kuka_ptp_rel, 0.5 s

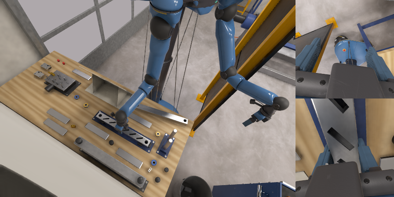R joints 67 -4 85 -1 -81 -99, 204 -510 835, -1 -1 -100, 53 -85 0, 50. L joints 2 33 76 0 -109 -2, 622 234 1069, 0 0 -100, 0 -100 0, 94. Torso joints 843. Base. Camera 593 -614 1884, -43 33 -84, 48 87 9

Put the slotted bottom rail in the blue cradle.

R: PTP_REL {A1 0.09, A2 -0.76, A3 2.76, A4 0.09, A5 -2.09, A6 -0.12}
R: GRIP(67.9)
L: PTP_REL {A1 0.36, A2 -0.24, A3 0.43, A4 0.18, A5 -0.12, A6 -0.30}
